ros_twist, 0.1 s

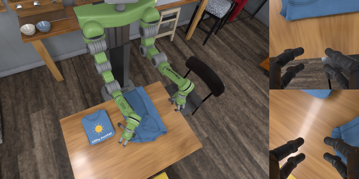R 660 -242 78, 20 -31 -93, -47 80 -37, 38, tips 18 -27 147, 18 27 147, -18 27 147, -18 -27 146. L 605 202 170, 10 0 -99, -98 18 -10, 40, tips 18 28 147, 18 -28 146, -18 -28 146, -18 28 146. Base. Camera 863 -344 1205, -43 27 -86, 44 90 6

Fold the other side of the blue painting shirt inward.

right_twist: {linear: {x: -0.029, y: 0.016, z: 0.004}, angular: {x: 0.18, y: -0.02, z: -0.43}}
right_gripper: {position: 0.037}
right_thumb: {thumb_x: 0.000, thumb_y: 0.014, thumb_z: 0.000}
right_index: {index_x: 0.000, index_y: -0.011, index_z: 0.000}
right_middle: {middle_x: 0.000, middle_y: 0.000, middle_z: 0.000}
right_ring: {ring_x: 0.000, ring_y: 0.000, ring_z: 0.000}
left_twist: {linear: {x: 0.000, y: 0.000, z: 0.000}, angular: {x: 0.00, y: 0.00, z: 0.00}}
left_gripper: {position: 0.040}
left_thumb: {thumb_x: 0.000, thumb_y: 0.000, thumb_z: 0.000}
left_index: {index_x: 0.000, index_y: 0.000, index_z: 0.000}
left_middle: {middle_x: 0.000, middle_y: 0.000, middle_z: 0.000}
left_ring: {ring_x: 0.000, ring_y: 0.000, ring_z: 0.000}
cmd_vel: {linear: {x: 0.000, y: 0.000}, angular: {z: 0.00}}
